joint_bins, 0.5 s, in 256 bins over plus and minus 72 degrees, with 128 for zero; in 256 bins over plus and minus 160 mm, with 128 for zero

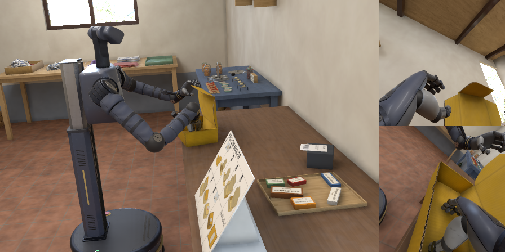R joints 43 21 -50 96 -113 76 145, 480 6 796, 1 2 -100, 5 100 2, 84, tips 16 -3 124, 21 96 125, 4 96 125, -13 97 121, -28 97 106. L joints 14 70 -35 97 36 51 63, 521 283 1004, 45 -89 -9, -42 -12 -90, 42, tips 15 -18 124, 21 -75 126, 4 -75 125, -12 -76 121, -27 -77 109. Torso joints 630. Base. Camera 386 -2010 1517, 4 95 -31, 100 -6 -6

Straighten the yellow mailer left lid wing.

128 128 128 128 128 128 128 220 127 128 129 128 128 128 128 129 128 128 128 128 128 128 128 119 135 128 135 146 111 136 109 128 128 128 128 128 128 128 128 128 128 128 128 128 128 128 128 128 128 128
